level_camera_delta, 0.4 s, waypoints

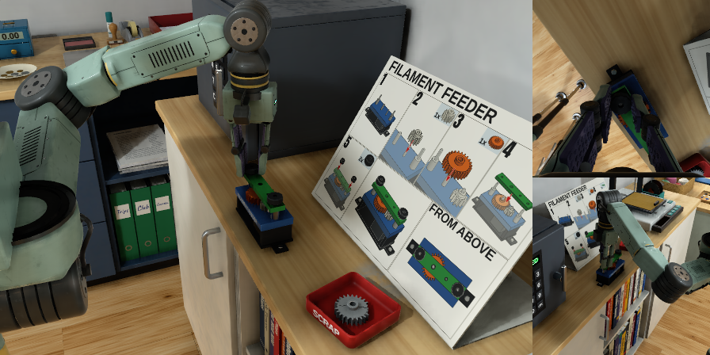R -27 445 824, 1 100 1, 99 -1 -16, 24. Base. Camera 1405, 0 50 87, 100 0 0

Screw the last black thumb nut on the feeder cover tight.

R500500500500539500476 B500500500
